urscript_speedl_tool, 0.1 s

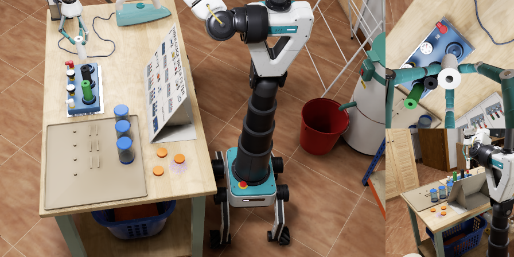R -460 1334 1521, 0 100 -1, 92 0 39, 30, tips 0 -22 199, 19 10 199, -19 11 199. Base. Camera 2414, 1 78 62, 100 -1 0

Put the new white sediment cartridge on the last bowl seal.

speedl(in_tool([0.008, 0.004, 0.114, 0.00, 0.00, 0.00]), a=5)
rq_move(232)
set_thumb([0.000, 0.014, -0.002])
set_index([0.000, 0.000, 0.000])
set_middle([0.000, 0.000, 0.000])
set_base([0.000, 0.000, 0.00])
